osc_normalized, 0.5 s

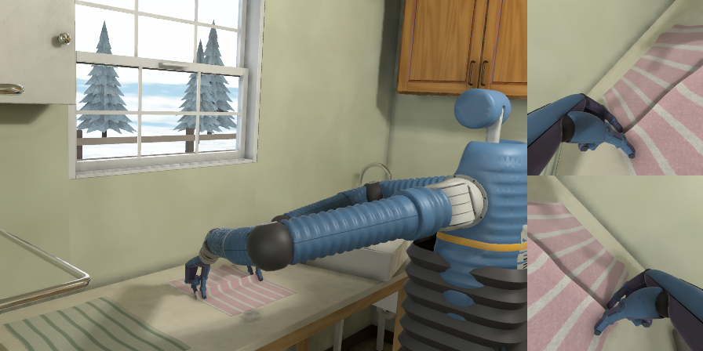R 729 218 17, 2 0 -100, 100 -3 2, 17, tips 16 15 144, 15 58 142, 6 36 79, -9 31 71. L 737 492 18, 2 -1 -100, -100 2 -2, 16, tips 16 -17 144, 15 -60 142, 6 -36 80, -9 -32 71. Camera -521 1585 703, 66 -73 -16, -73 -68 5

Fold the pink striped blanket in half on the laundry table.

[0.047, 0.000, -0.006, 0.005, 0.056, 0.001, 1.00, 0.002, 0.013, 0.001, 0.001, -0.045, 0.002, 0.000, 0.000, 0.000, 0.000, 0.000, 0.000, 0.053, -0.004, -0.004, 0.006, 0.063, -0.002, 1.00, 0.001, -0.016, 0.001, -0.002, 0.036, 0.002, 0.000, 0.000, 0.000, 0.000, 0.000, 0.000]
